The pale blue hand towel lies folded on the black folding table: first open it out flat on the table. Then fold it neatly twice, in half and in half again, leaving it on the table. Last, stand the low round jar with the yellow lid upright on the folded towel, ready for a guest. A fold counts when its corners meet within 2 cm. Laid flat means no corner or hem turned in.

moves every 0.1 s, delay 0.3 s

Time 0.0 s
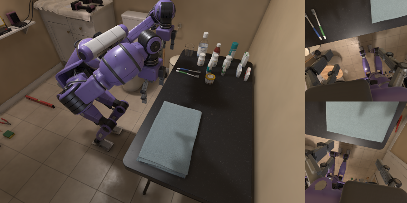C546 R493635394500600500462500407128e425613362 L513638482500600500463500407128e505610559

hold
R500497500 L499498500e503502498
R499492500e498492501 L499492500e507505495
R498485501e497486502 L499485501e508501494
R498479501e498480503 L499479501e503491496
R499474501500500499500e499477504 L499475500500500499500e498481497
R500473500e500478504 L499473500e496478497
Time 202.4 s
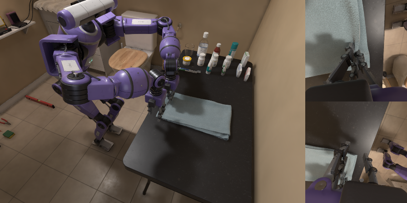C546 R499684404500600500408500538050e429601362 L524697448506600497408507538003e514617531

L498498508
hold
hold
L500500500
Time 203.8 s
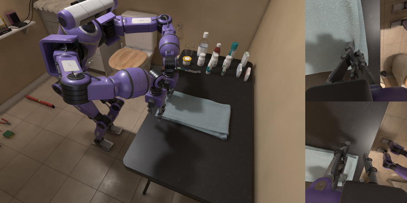C546 R499684404500600500408500538050e429601362 L523696452506600497408507538003e514615536

L494496502500500500531
L494494502
L495488502
L498482503500499501492
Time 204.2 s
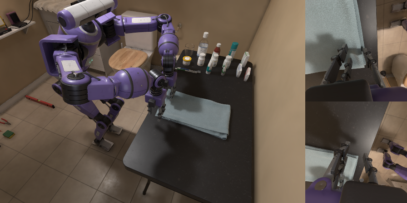C546 R499684404500600500408500538050e429601362 L520695453506600497408507538053e514615537

L503478508501499501500
L507478515501500502500
L513485528502501504500
L516492534502500505500e495494526
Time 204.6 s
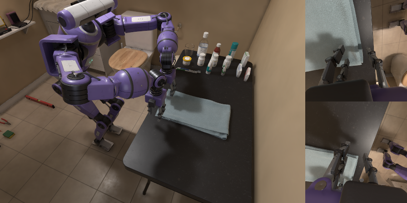C546 R499684404500600500408500538050e429601362 L518690454506600497407506537064e514612539

Re500499500 L511497523e496494518
L504499508501500501500
hold
hold
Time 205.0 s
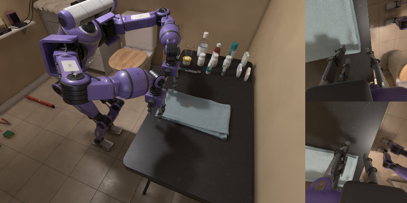C546 R499684404500600500408500538050e429601362 L523683465501600499407501538056e512608548

R500500500
hold
hold
L501501498500492500460
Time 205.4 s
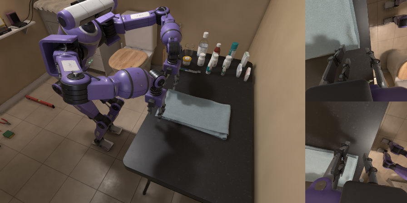C546 R499684404500600500408500538050e429600362 L524683467500600500407500538056e511608549

L502502497500484500460
L501502498500482500460
L501501498500482500500
L501501497500482500460
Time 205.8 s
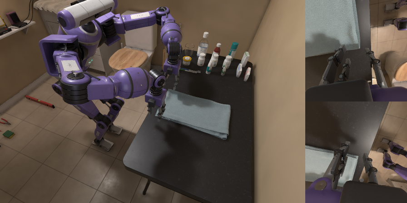C546 R499684404500600500408500538050e429600362 L525683467500600500404500529056e512608549

L501502497500482500500
L502502498500481500500
L502502498500481500500e500497499
L501501497500482500500
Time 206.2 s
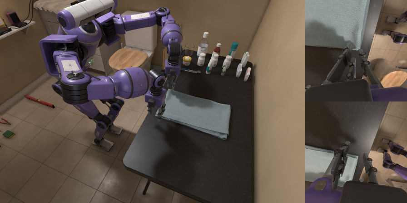C546 R499684404500600500408500538050e429600362 L525684466500600500400500502016e512609548

L501501497500482500500
L501501497500482500500
L501502498500482499500
L502502498500482499500
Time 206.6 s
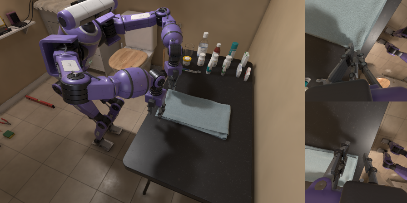C546 R499684404500600500408500538050e429601362 L526684464500600500404500473005e512608546

L501502497500482500500
L501501497500482500500
L501501498500482500500
L502502498500482500500e500497498
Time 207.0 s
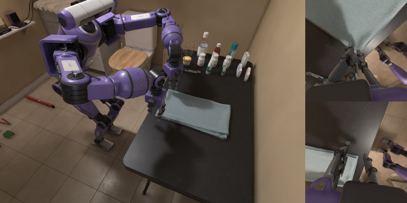C546 R499684404500600500408500538050e429600362 L526685463500600500415500447005e512609545

L502502498500482500500
L501501497499482500500
L501502497499482500500
L502501498500482500500
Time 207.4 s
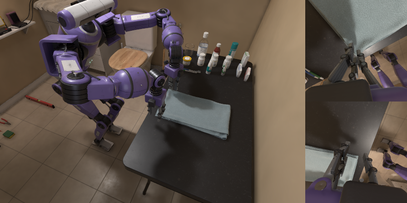C546 R499684404500600500408500538050e429600362 L527686462500600500434500425005e513609544

L502502498500483500500
L502508499500490500500
L502514500500497500500
L502515502
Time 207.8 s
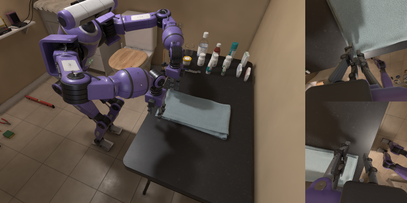C546 R499684404500600500408500538050e429600362 L528687461500600500457500410005e513609543

L502513504
L502511504e500501501
L501511505
L501511504
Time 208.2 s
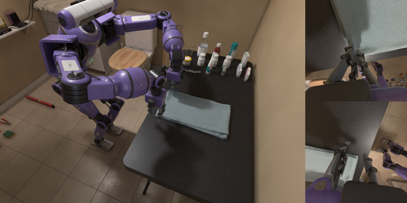C546 R499684404500600500408500538050e429600362 L529692462500600500463500407005e513612543

L501511504
L501509502
L501506501
L501504500
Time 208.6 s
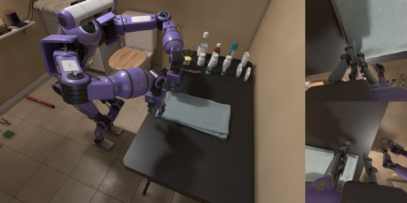C546 R499684404500600500408500538050e429600362 L529697463500600500462500407005e513613543

hold
L500501500
hold
hold
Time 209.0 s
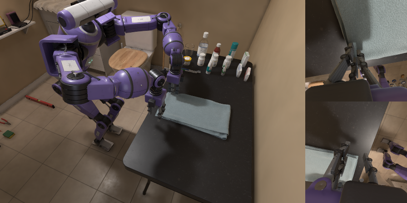C546 R499684404500600500408500538050e429600362 L530699464500600500462500407004e513615544

R500500496500494495460 L500495500
R499500492501487491500 L500489500
R498500491502485490500 L500486500
R498500491502486489500 L500486500501500500540
R499501492501486489500 L500486501500500500540
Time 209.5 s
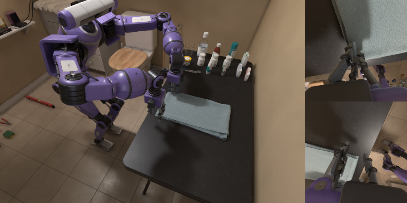C546 R499684403505600501405504532049e427601361 L530698464500600500462500407005e513614544

R499501492501486490500 L500484502500500500540
R498501492502486490500 L503483508500500500540
R499500492502486489500 L505483513500500500540
R499501493501486489500 L506486518500500501540
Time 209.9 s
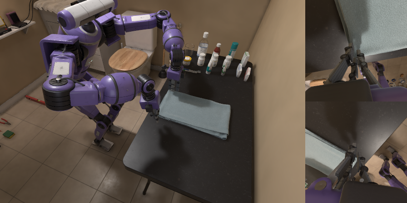C546 R498684399520598506402520510009e416601356 L530691464500600500463500407005e513612545

R499501494501486490500 L507489520500500501540e495491517
R499502493502486490500 L508493521500500500534e495493516
R498502493502486490500 L507495520e495494515
R498502494501486490500 L504497513e497498509
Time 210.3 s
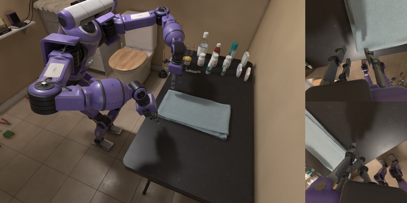C546 R498685396534593514407535490009e405602353 L532684471500600500462500407061e511608550

R499502494501485489500e485499499
R500503494502485489500
R500502494502486490500
R498503495501486490500
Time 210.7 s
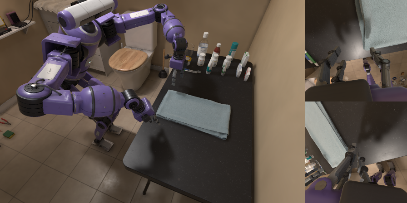C546 R497686393543587524418549471009e396603352 L534682478500600500462500407088e509606557

R499502494501486489500
R499504495502486490500
R499504495501485490500
R499507496501485489500
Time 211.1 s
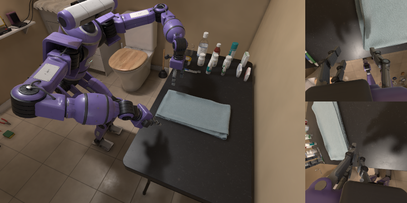C546 R497687391550578537435562456009e391604351 L534682477500600500463500407088e509606557

R500509497501486489500
R501508500501489492500
R501506501501493495500
R500506500500495496500
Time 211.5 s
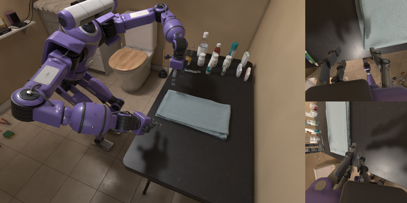C546 R496689389552569550457572446009e389608350 L534682477500600500463500407088e509606557

R499507500500494496500e487543499
R500505499501495496500e487546501
R500507497501495496500e488548504
R500507498501493494500e489562510
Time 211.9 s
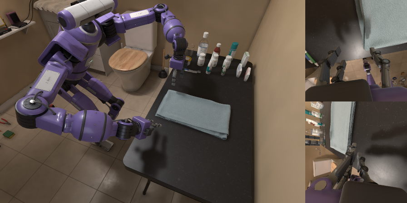C546 R497692389551564557470575442009e388618350 L534682477500600500463500407088e509606557

R501510500501491493500e495582520
R500511496501493494500e498582528
R499508495e501548520
Re501515507
